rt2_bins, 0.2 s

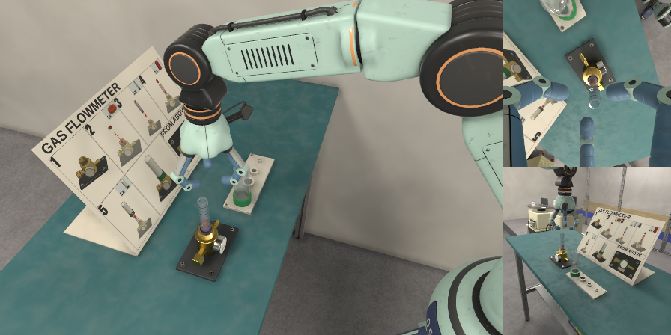R 503 -199 191, 0 0 -100, -16 99 0, 47, tips 0 -31 132, 27 16 132, -27 16 132. Camera 431 303 704, -1 -72 -69, -100 1 0

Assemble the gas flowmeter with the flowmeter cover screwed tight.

0 121 115 128 128 128 138 171 128 128 128 128 128 128 128 128 128
